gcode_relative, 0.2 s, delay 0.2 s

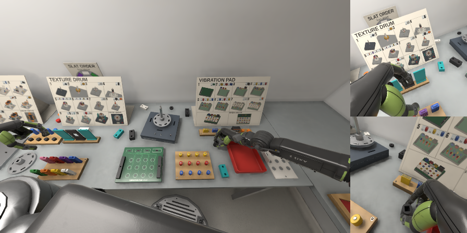R 464 -123 32, -17 39 -90, 91 40 1, 9, tips 14 29 124, 15 61 125, 7 43 69, -9 40 61, -21 40 55. L 190 598 204, 10 -37 -93, -97 -25 0, 44, tips 15 -17 124, 24 -76 125, 6 -76 125, -10 -40 66, -21 -39 60. Base. Camera 96 21 610, 64 16 -75, 25 -97 0

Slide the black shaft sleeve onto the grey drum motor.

T1 G91 G1 X0.5 Y-0.1 Z4.3 A0.0 B0.0 C0.0 S0.0
T1 M100 (ring) 0.8 0.9 -1.5
T2 G91 G1 X0.0 Y0.0 Z0.0 A0.0 B0.0 C0.0 S44.2
